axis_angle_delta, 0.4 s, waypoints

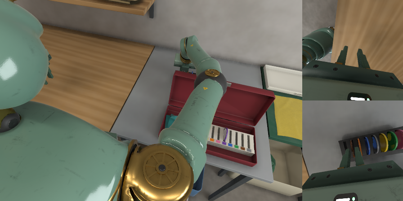R 724 -276 70, 31 0 -95, 0 -100 0, 15. L 448 309 157, -1 0 -100, 100 -5 -1, 30. Base. Camera 9 -239 686, 61 12 -78, 20 -98 1

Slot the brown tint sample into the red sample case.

right position: 0.0 0.0 -1.0; rotation: -0.48 0.38 -0.80 0.6; gripper: 1.4
left position: 0.0 0.0 0.0; rotation: 0.45 0.89 0.07 0.4
base: 0.0 0.0 0.0
